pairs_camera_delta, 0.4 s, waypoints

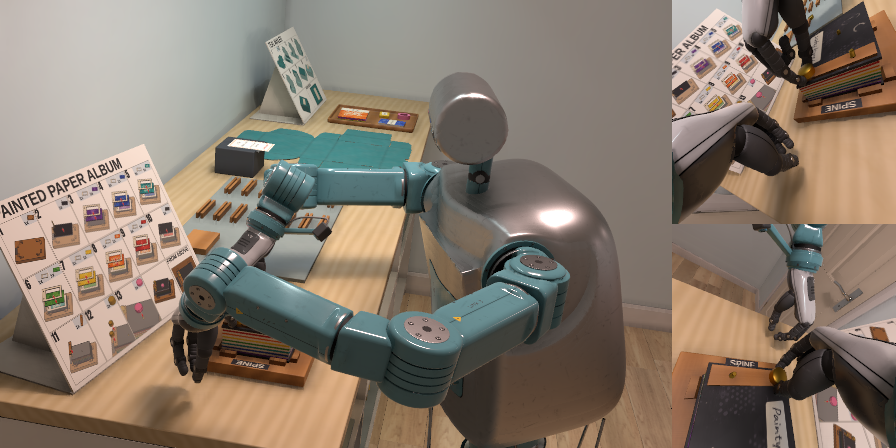R -156 146 1359, -9 93 36, -69 20 -69, 6, tips 6 33 125, 20 63 126, 7 45 69. L -212 217 1267, -9 93 36, 50 35 -79, 10, tips 15 -34 125, 21 -59 125, 4 -59 125. Base. Camera 717, 9 -93 -35

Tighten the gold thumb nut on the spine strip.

R: position x=+1 y=+1 z=+0 rotation rx=-0.1 ry=+0.1 rz=+0.0 grip=+5 thumb thumb_x=+8 thumb_y=-5 thumb_z=+0 index index_x=-4 index_y=+5 index_z=+0 middle middle_x=+0 middle_y=+0 middle_z=-1 | L: position x=+0 y=+0 z=+0 grip=+1 thumb thumb_x=+0 thumb_y=+1 thumb_z=+0 index index_x=+0 index_y=+0 index_z=+0 middle middle_x=+0 middle_y=+0 middle_z=+0
